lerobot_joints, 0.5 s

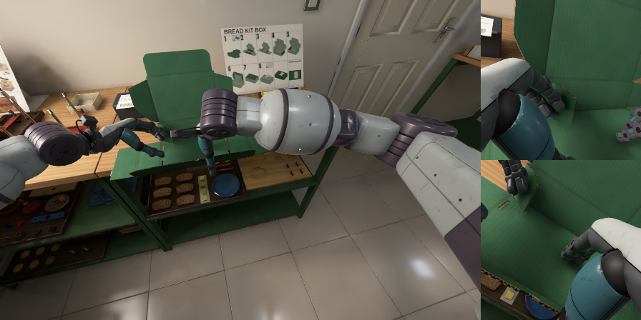R joints 101 38 -75 121 43 -88 76, 678 -15 876, -3 6 -100, 100 5 -3, 119, tips 22 -14 152, 30 127 154, 6 130 154. L joints 97 63 -76 111 73 -29 66, 748 139 905, -1 -74 -67, -100 2 0, 73, tips 21 -11 153, 30 -104 155, 6 -106 154. Torso joints 368. Base. Camera 232 -19 1318, 67 -16 -73, -23 -97 0
{"right_j1.pos": 100.7, "right_j2.pos": 37.8, "right_j3.pos": -75.3, "right_j4.pos": 120.7, "right_j5.pos": 43.0, "right_j6.pos": -87.8, "right_j7.pos": 75.7, "right_grip.pos": 100, "right_thumb_x.pos": 21.9, "right_thumb_y.pos": -13.7, "right_thumb_z.pos": 151.8, "right_index_x.pos": 30.2, "right_index_y.pos": 127.4, "right_index_z.pos": 154.3, "right_middle_x.pos": 5.8, "right_middle_y.pos": 130.5, "right_middle_z.pos": 154.4, "left_j1.pos": 97.5, "left_j2.pos": 62.9, "left_j3.pos": -76.4, "left_j4.pos": 111.4, "left_j5.pos": 73.1, "left_j6.pos": -29.0, "left_j7.pos": 66.0, "left_grip.pos": 62, "left_thumb_x.pos": 21.3, "left_thumb_y.pos": -10.8, "left_thumb_z.pos": 153.4, "left_index_x.pos": 30.2, "left_index_y.pos": -103.6, "left_index_z.pos": 155.0, "left_middle_x.pos": 5.7, "left_middle_y.pos": -105.7, "left_middle_z.pos": 154.3, "t1.pos": 367.9, "forward.pos": 0.0, "left.pos": 0.0, "turn_left.pos": 0.0}

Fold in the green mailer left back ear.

{"right_j1.pos": 100.2, "right_j2.pos": 37.8, "right_j3.pos": -75.0, "right_j4.pos": 119.1, "right_j5.pos": 46.1, "right_j6.pos": -86.8, "right_j7.pos": 74.4, "right_grip.pos": 100, "right_thumb_x.pos": 20.9, "right_thumb_y.pos": -13.7, "right_thumb_z.pos": 151.8, "right_index_x.pos": 30.3, "right_index_y.pos": 128.9, "right_index_z.pos": 154.0, "right_middle_x.pos": 7.6, "right_middle_y.pos": 124.7, "right_middle_z.pos": 156.5, "left_j1.pos": 97.3, "left_j2.pos": 61.3, "left_j3.pos": -76.1, "left_j4.pos": 110.8, "left_j5.pos": 71.6, "left_j6.pos": -29.5, "left_j7.pos": 67.4, "left_grip.pos": 63, "left_thumb_x.pos": 21.4, "left_thumb_y.pos": -9.9, "left_thumb_z.pos": 153.3, "left_index_x.pos": 30.2, "left_index_y.pos": -105.5, "left_index_z.pos": 154.0, "left_middle_x.pos": 5.7, "left_middle_y.pos": -106.1, "left_middle_z.pos": 154.3, "t1.pos": 367.6, "forward.pos": 0.0, "left.pos": -0.1, "turn_left.pos": 0.0}
